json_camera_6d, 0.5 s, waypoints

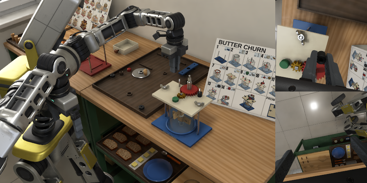R -212 100 989, 7 81 58, -71 -37 60, 110. L 155 -97 1368, 6 81 58, 72 -44 53, 16. Base. Camera 970, -7 -81 -58
{"right": {"position": [-0.212, 0.100, 0.989], "rotation": [-0.702, 0.452, -0.551, -0.709, -0.366, 0.603], "gripper": 0.110}, "left": {"position": [0.155, -0.097, 1.368], "rotation": [-0.686, -0.384, 0.617, 0.725, -0.436, 0.534], "gripper": 0.016}, "base": [0.000, 0.000, 0.000]}

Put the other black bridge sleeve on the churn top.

{"right": {"position": [-0.212, 0.101, 0.989], "rotation": [-0.702, 0.452, -0.551, -0.709, -0.366, 0.603], "gripper": 0.110}, "left": {"position": [0.173, -0.077, 1.355], "rotation": [-0.695, -0.371, 0.615, 0.715, -0.446, 0.538], "gripper": 0.011}, "base": [0.000, 0.000, 0.000]}
